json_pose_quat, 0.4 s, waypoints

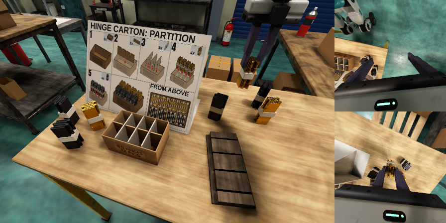R 590 -294 180, 0 0 -100, -14 -99 0, 32. L 377 461 256, 0 0 -100, 0 100 0, 128. Base. Head -3 45. Camera 152 -5 415, 71 -4 -71, -5 -100 0
{"right": {"position": [0.590, -0.294, 0.180], "rotation": [0.001, -0.998, 0.069, 0.002], "gripper": 0.032}, "left": {"position": [0.377, 0.461, 0.256], "rotation": [0.000, 0.000, -1.000, 0.000], "gripper": 0.128}, "base": [0.000, 0.000, 0.000], "head": [-0.053, 0.786]}

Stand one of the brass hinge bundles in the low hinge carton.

{"right": {"position": [0.588, -0.291, 0.216], "rotation": [0.001, -0.981, 0.196, 0.002], "gripper": 0.000}, "left": {"position": [0.376, 0.461, 0.256]}, "head": [-0.050, 0.786]}
